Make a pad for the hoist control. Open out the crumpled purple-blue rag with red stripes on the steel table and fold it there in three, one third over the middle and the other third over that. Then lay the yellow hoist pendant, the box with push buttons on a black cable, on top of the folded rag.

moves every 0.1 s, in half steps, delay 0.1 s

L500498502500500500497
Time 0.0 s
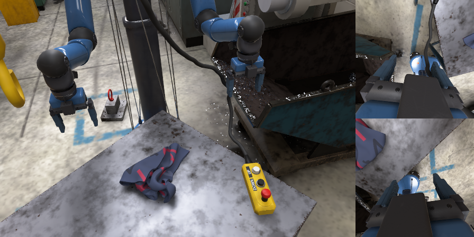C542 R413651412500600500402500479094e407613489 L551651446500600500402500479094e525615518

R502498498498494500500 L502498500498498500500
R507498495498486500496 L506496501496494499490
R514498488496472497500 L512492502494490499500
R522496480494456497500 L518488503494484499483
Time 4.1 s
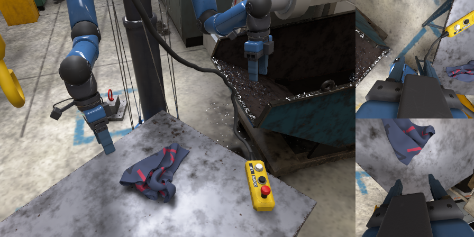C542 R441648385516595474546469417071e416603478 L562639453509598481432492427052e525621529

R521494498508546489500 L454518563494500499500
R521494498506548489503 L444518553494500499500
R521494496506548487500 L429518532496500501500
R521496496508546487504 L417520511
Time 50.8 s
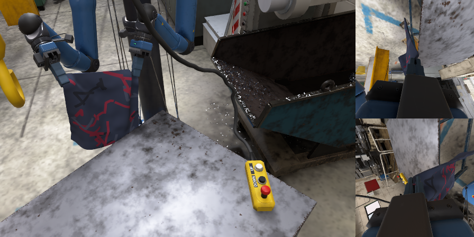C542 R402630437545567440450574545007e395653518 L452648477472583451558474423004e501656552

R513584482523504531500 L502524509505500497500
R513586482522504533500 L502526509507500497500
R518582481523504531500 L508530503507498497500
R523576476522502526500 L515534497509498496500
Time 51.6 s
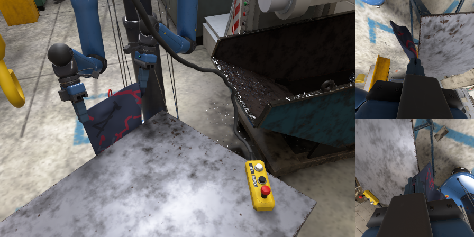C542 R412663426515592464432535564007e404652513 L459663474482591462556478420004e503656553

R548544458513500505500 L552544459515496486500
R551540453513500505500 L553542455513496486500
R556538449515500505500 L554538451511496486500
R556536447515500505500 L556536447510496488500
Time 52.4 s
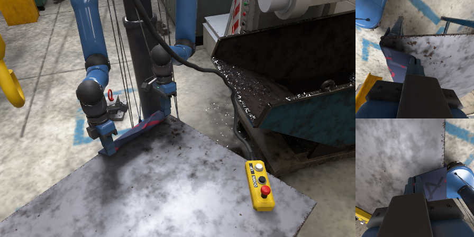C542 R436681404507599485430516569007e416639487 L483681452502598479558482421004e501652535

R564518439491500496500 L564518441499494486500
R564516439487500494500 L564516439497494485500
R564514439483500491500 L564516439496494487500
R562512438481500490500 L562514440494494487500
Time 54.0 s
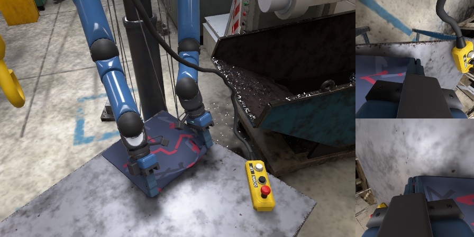C542 R471689370522585453435549558007e430617470 L518689419529592472556460427004e506643515

R495476503502502500500 L495482505493500495500
R490456508506502501500 L490468508489500492500
R485444516509502504500 L485456514487500492500
R473446526513502505500 L478454522491498494500
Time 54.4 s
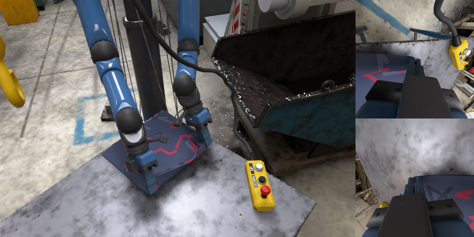C542 R469682371520587455435546560007e429621472 L517684420533588467554454430004e504645519

R463456536519502508500 L468460529498498500500
R455468545521502508500 L463470534505496507500
R448480549523504508500 L460480539510496514500
R445498553524504511500 L458496539515496519500
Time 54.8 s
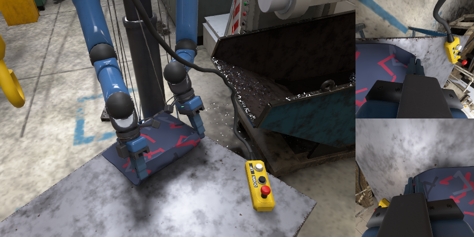C542 R461673380515593467434535566007e425625475 L510676427531589467557455431004e502647522

R447512553524502511500 L458512539518494522500
R450528550521502510500 L461526537520494524500
R456542543519502508500 L463536536520494526500
R465552536515502507500 L470542533518494524500
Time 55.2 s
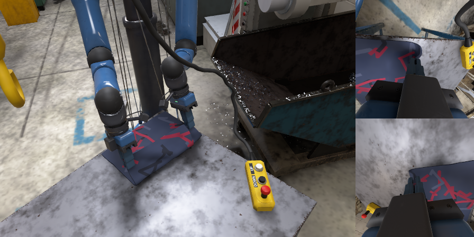C542 R450677391508598482433519572007e422629478 L501680436517597480565474429004e502647522

R472556529511502506500 L475542528517496519500
R480544521509500506500 L482534519514496515500
R488526512 L490522512508498510500
R495512505 L495510505
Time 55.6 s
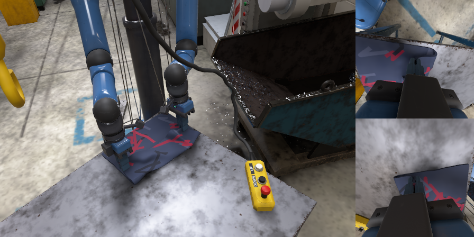C542 R445687396504599490433510573007e420631479 L496688441505600492570491429004e503647523

hold
R500500500502500500500
hold
hold
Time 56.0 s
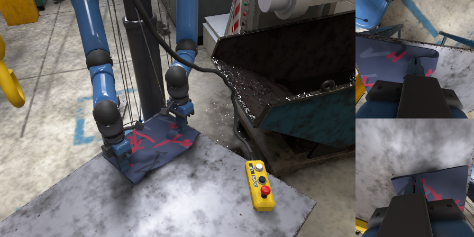C542 R444688397504599490433510574007e420631479 L495689441504600492570492429004e503647523

R500498500 L505488505
R500496500500500500519 L509478508500500500530
L505484507
hold
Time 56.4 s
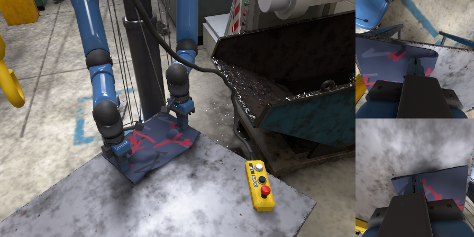C542 R444688396504599491433510574007e420631479 L496686442504600492570492429004e504648523

hold
L500500500
hold
R500500502
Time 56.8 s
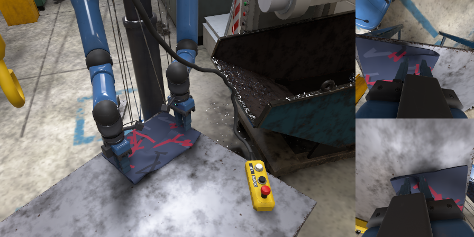C542 R444688396504599491433510574026e420631479 L496686442504600492570492429034e504648523

R495498507 L497496506
R490494512500500500508 L494492511500500500507
R482486521 L488486520
R475476528500500500520 L483480527500500500515
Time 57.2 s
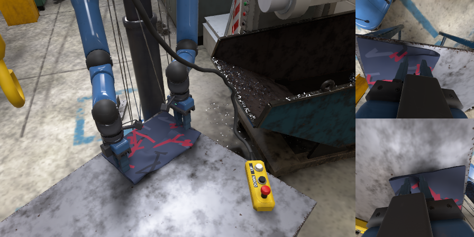C542 R443687398504599491433510574026e419634482 L496685444504600493570492429034e503648525

R470466531500498500500 L477472534498502502500
R470460531502494502507 L472470540494506501510
R464468538504484503500 L462480550491516502500
R457484547507474505500 L455494559493526503500
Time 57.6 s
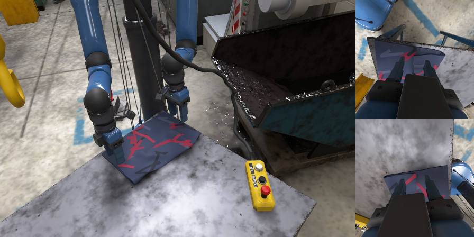C542 R436680405504600491430509571051e415639487 L490679452503599489567490426052e502651533

R449500554509466508500 L449506566498534502500
R449512554511462506500 L449512566502538502500
R459514543509468504500 L460512552504532503500
R473508526506478503500 L474508532504522503500
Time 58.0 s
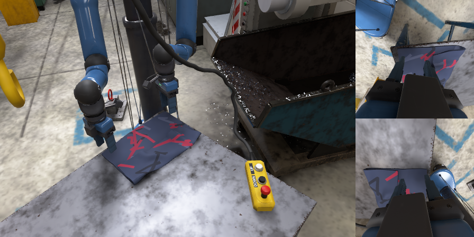C542 R426680417501600498414502551051e411644494 L479680466498599487546489412052e502654544

R488504512504490503500 L489504514
L497502504500502500500
hold
hold
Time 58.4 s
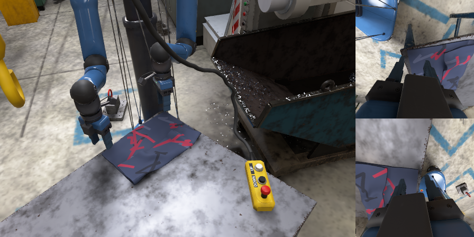C542 R423681419500600500411500545051e411644495 L477681469497599488540490409052e503655545

hold
hold
hold
R500498502
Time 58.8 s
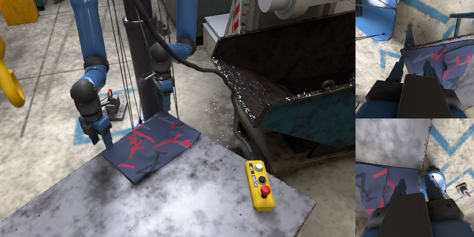C542 R423681419500600500411500545051e411644495 L477681469497599488540491409052e503655545

hold
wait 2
R502512498 L502510500504500499500
R507526497 L502524500511500498500
R509538496 L502538500515500497500
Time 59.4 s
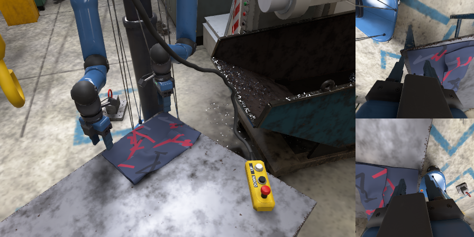C542 R424683419500600500411500545051e411644495 L477684469498600492540494409052e502654544

R509544496 L504544499515500495500
R507538497 L502538500511500496500
R502528498 L500528502
R500518500 L500516502502500500500
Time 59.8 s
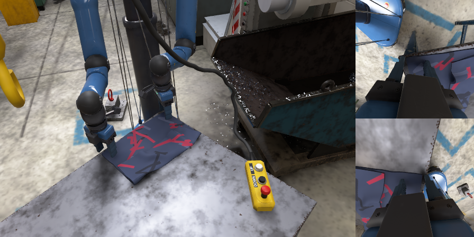C542 R425692418500600500411500545051e411645496 L478692469500600500540500408052e502654542

R500510502 L502510500
L500510500
hold
hold
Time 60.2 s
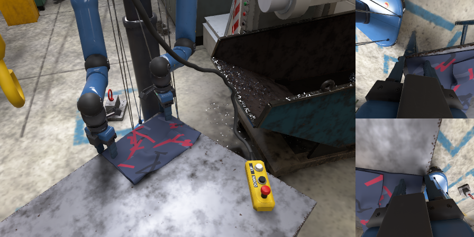C542 R425692418500600499411501545051e411645496 L478693469500600500540500408052e502654542

R502504498502500500490 L502508498502502500490
R505504497502500500490 L503508496502502500490
R507504497500500500490 L503508494502500500490
R507504497500500502490 L503508494
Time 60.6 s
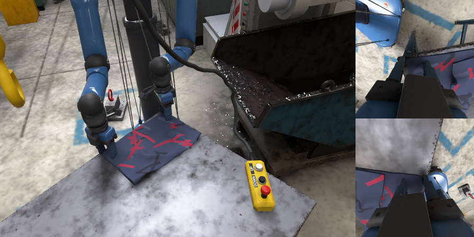C542 R426693418501600499411501546041e411645496 L478693468501600499540499408042e502654542

R505504497502498502490 L503508496504500501490
R505504497502498500490 L503508494502500500490
R505504497500500500490 L503508496502500500490
R504504499500500500490 L503508496502500500490
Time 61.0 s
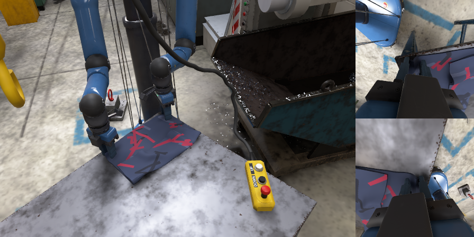C542 R427693417500600499411501545021e412644495 L479693467501600499540499408023e501654541

R504504499502500500490 L503508496504500501490
R505504497502500500493 L503508496502500500490
R502504498502500500494 L502508498502500500493
L502508500502500500494
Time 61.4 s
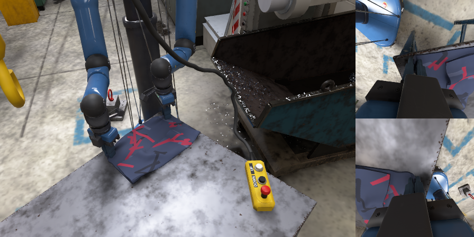C542 R428692417500600500411500545005e412644494 L479693466500600500540500408006e501653540

hold
hold
R502494498500502502500 L504498499500498498500
R507482495500504502490 L507486495497494495490
R514462490500508500500 L508464487491490494500
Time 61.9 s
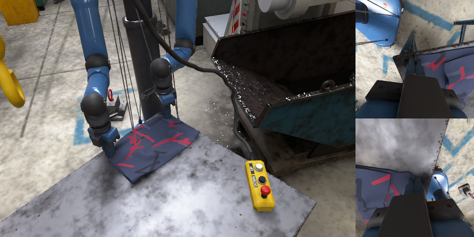C542 R429691416500600500411500546005e413644494 L480691465502600499541498409005e501653540

R519444487500512500500 L512446480485486495500
R526438482500518500500 L519440475479480494500
R531444473500524500500 L528444471479474492500
R537454464500530500500 L536454462483468493500
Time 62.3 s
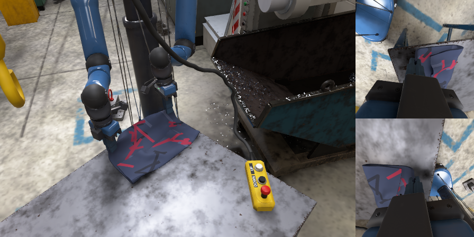C542 R434679412500600500418500558005e416639487 L484679460508599486554484417005e501653538

R541466457500536500500 L541466455487464494500
R543482453500538500500 L546482451493464495500
R546498451500536498500 L548498452497464495500
R547514454500532498500 L545514453496466497500
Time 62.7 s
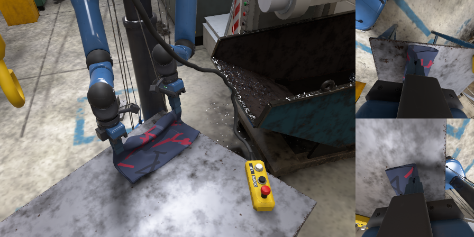C542 R444674402500600501437499578005e421629477 L493675449516597483573477436005e501650530

R545526455498532500500 L542528457494470501500
R537538462498528500500 L537538464495474505500
R530542469498524500500 L530544471497476506500
R520536479498518500500 L520536481497482504500
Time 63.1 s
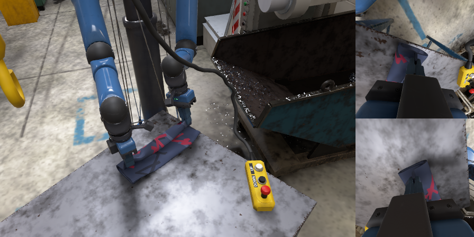C542 R452682393500600501455499589005e427617469 L502683441517597484585478453005e503649526

R510524488498512500500 L512524490497488504500
R503512494 L505512497
hold
R500500500
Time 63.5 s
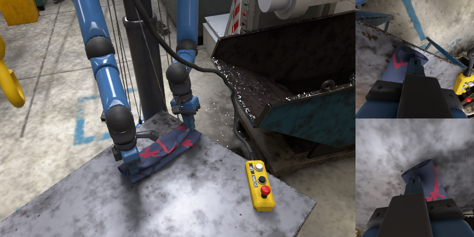C542 R453685392500600500460500591005e428613466 L503686439516597484588479458005e504649526

hold
hold
hold
hold
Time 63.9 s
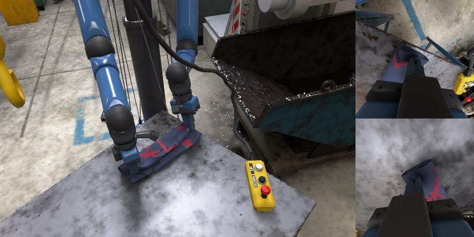C542 R454686391500600500459500591005e428613466 L503686439516597484588479458005e504649526

hold
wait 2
R499500496 L504500501
R497500493500500500519 L508500499500500500519
hold
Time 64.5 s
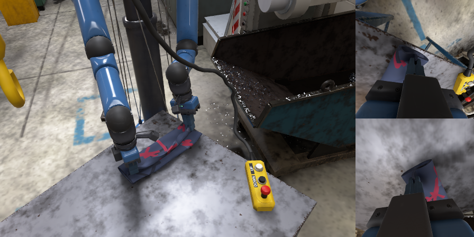C542 R453686391500600500459500591005e428611465 L504686440516597484588479458005e504649526

hold
hold
R500498500 L500498502
hold
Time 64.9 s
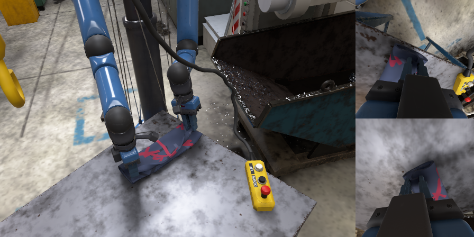C542 R453686391500600500459500591024e428611465 L504686439516597484588479458024e504649526

R500498498498500500503 L500498500500500500503
R507496493494500497500 L507496493496500497500
R515492486492500497508 L515492484493500493508
R522484480491500496500 L520484479492502490500
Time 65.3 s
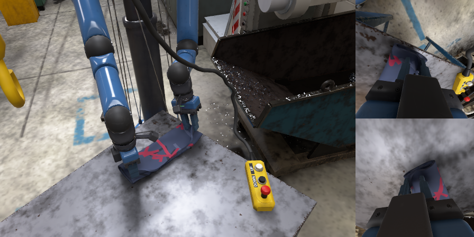C542 R454685389501600497459503591033e428611465 L505686438518597482588476458033e504648525

R525472474489500496511 L525474476490504488511
R522456478 L520460479490510486500
R515442484498500500506 L512448488493516484506
R510446490 L505452493496516487500
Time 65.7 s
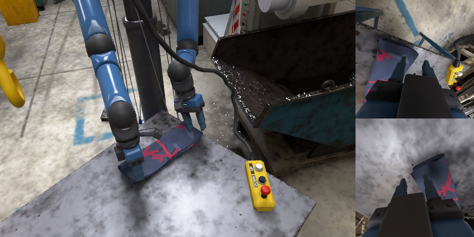C542 R459677384503600491460509591052e430608464 L510679434525593475582466455051e504648524

R505462495502500500500 L503466496498512491500
R502480498 L502482498
hold
hold
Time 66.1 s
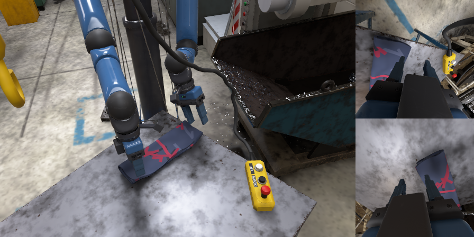C542 R460671383503600492459508591052e431605463 L510673433528591471577460450052e503648524

hold
R487492506498498502500 L499496514504510499500
R470482511498496502500 L501492529506520499504
R452474520496492501500 L504488545508532501500
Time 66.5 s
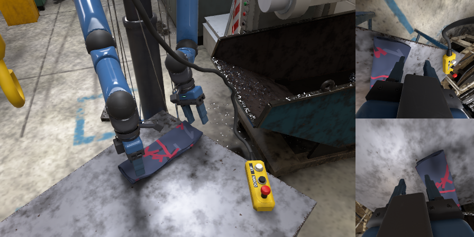C542 R458670384502600491458509591052e429610465 L510672435527592472574461445052e504649526

R438464527491488502500 L506484558512542502507
R427460533491484504500 L509480571514552501500
R416454535491482504500 L510478579514560503500
R412454537491482506500 L520480577508562499500
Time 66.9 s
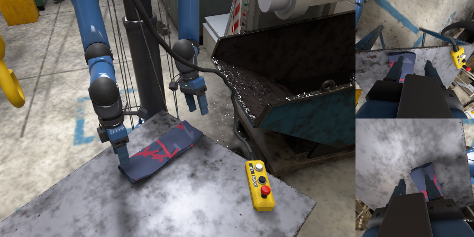C542 R444661390502599485449513585052e421626474 L512668448516595472551468420059e507652536

R412456537489484506500 L536482570501564492506
R412462537487484506500 L559486558501564486500
R412470535487482506500 L581488545504564478503
R415474533485482505500 L595492536507562475500
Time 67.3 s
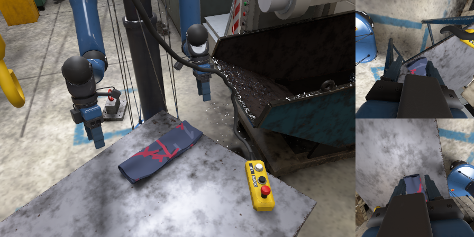C542 R425652398501597476438519576052e412635482 L522665463509594468505468405068e511655547

R417474533481484505500 L602492531509562473504
R423478531483486505500 L604492521509562471500
R434480526487488506500 L602492507509562471505
R454486518491492504500 L597494479510558477500
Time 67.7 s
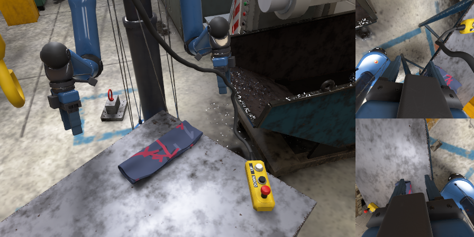C542 R407647405501593463429527565052e404642490 L544663468512594468454477414077e515655546

R476492508495496503500 L593496450513556482505
R491498502 L592496430515556484500
L588496421511556486504
L575496414506552489500
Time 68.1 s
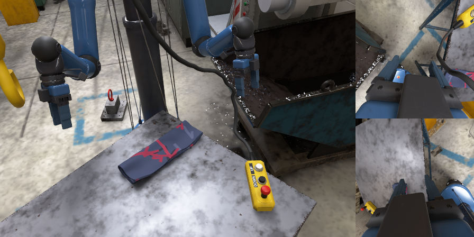C542 R403645407500592460427527562052e403643492 L564662457511595472420492441086e527648530

L555496411500548490503
R498498502 L526494401496544491500
L496496391491540494503
L475498383489536496500
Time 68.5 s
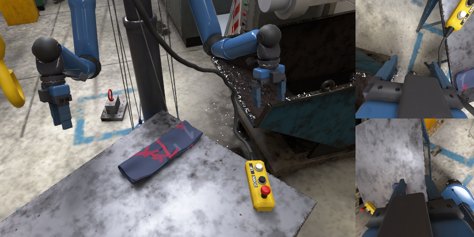C542 R403645407500592460427527562052e403643492 L574662436506595469404498473092e535639516

L467500382486532497500
L463498383486528499500
L461496389486526499500
L458494397486518501500
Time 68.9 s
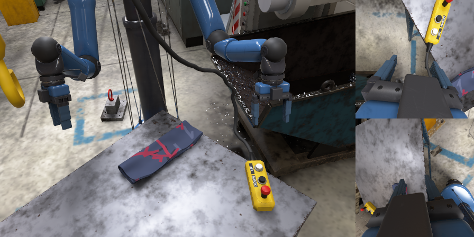C542 R402645407500592460427527562052e403643491 L567662411499591460400497497092e535629503

L454494408485510503500
L452492416487504506500
L453490422489502506500
L459492436491500504500
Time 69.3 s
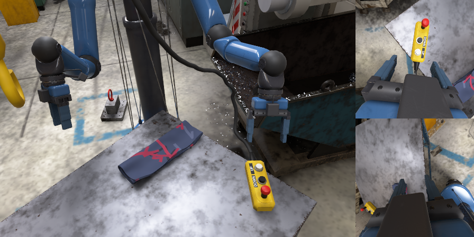C542 R403645407500592460427527562052e403643492 L558661391493587452400494505092e534618493

L472494454493500505500
L482496474495500503500
hold
hold
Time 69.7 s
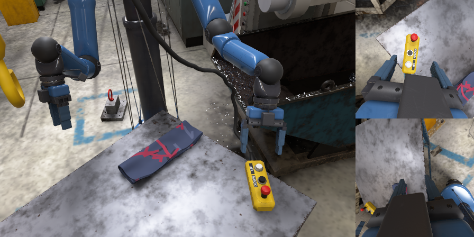C542 R402645407500592460427527562052e403643492 L552660383490585448400492506092e533614489

hold
R500504500 L498504500
R500518500e500518502 L498516498e500516500
R500534500e500536500 L500532500e500534500
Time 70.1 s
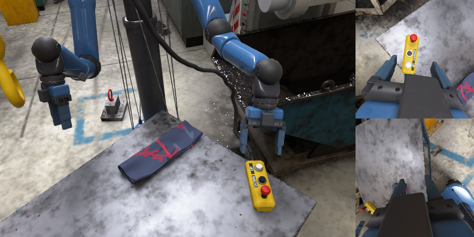C542 R403646407500592460427527562052e403644492 L552661383491585448400492506092e533615489

R500546500e500544502 L500548500e500544500
R500552500e499546506 L500554500e500542500
R500546500e499544504 L500546500e500542500
R500540502e500542502 L500540500e500542500
